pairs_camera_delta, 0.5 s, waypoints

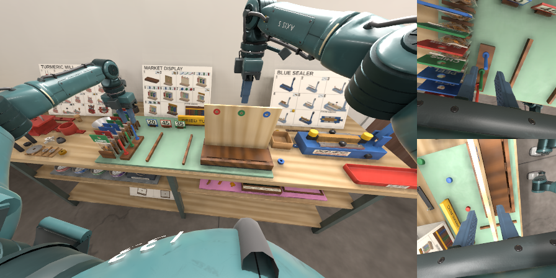R 122 -144 472, 0 74 67, -10 66 -74, 35. L -353 -84 617, 1 74 67, 100 6 -8, 30. Base. Head 14 42. Camera 489, 0 -74 -67

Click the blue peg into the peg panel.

R: position x=+1 y=+26 z=+23 grip=-35 | L: position x=+0 y=+47 z=+43 grip=-30 | head pan=+0.2 tilt=+0.1
